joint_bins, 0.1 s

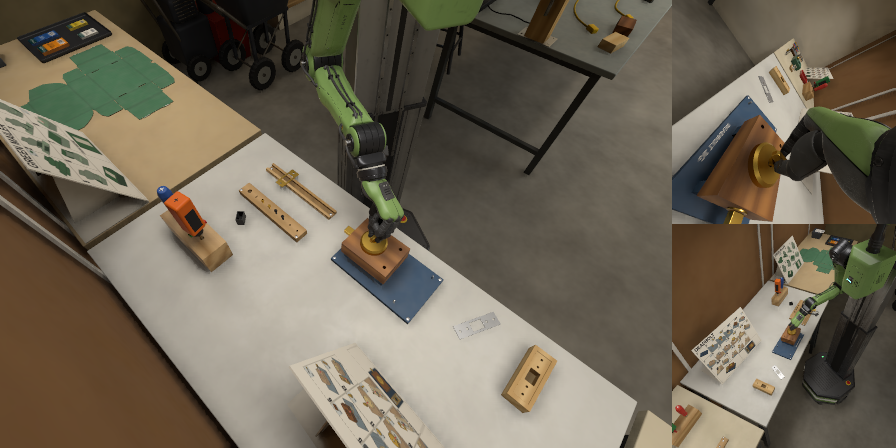R joints -29 6 122 -46 -27, 356 -205 121, 25 -35 -90, 90 43 9, 0, tips 15 37 124, 16 55 126, 7 45 66, -10 42 58. Torso joints 923. Base. Camera 718 -422 806, -52 17 -84, 30 95 1

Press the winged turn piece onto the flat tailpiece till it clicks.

128 128 128 128 128 1 128 128 128 128 128 128 128 128 128 128 128 128 128 128 128 128
